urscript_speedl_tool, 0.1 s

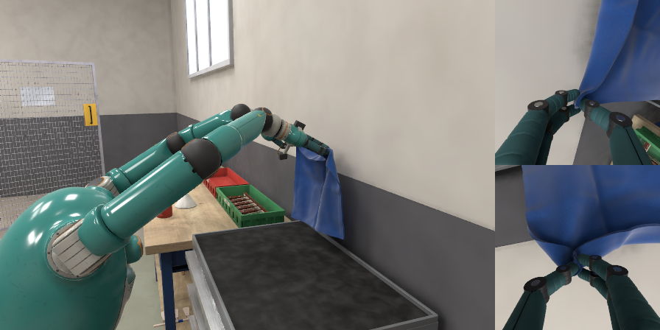R 238 177 1113, 85 45 27, -23 -13 96, 0, tips 0 -6 145, 12 8 148, -12 7 146. L 176 168 1316, 85 44 28, -37 89 -26, 0, tips 0 7 145, 12 -4 147, -12 -1 147. Camera 1469, 0 19 98, 100 2 0

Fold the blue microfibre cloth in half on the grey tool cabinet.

speedl(in_tool([0.000, 0.000, 0.000, 0.00, 0.00, 0.00]), a=5) # right
rq_move(255) # right
set_thumb([0.000, 0.000, 0.000]) # right
set_index([0.000, 0.000, 0.000]) # right
set_middle([0.000, 0.000, 0.000]) # right
speedl(in_tool([0.000, 0.000, 0.000, 0.00, 0.00, 0.00]), a=5) # left
rq_move(255) # left
set_thumb([0.000, 0.000, 0.000]) # left
set_index([0.000, 0.000, 0.000]) # left
set_middle([0.000, 0.000, 0.000]) # left
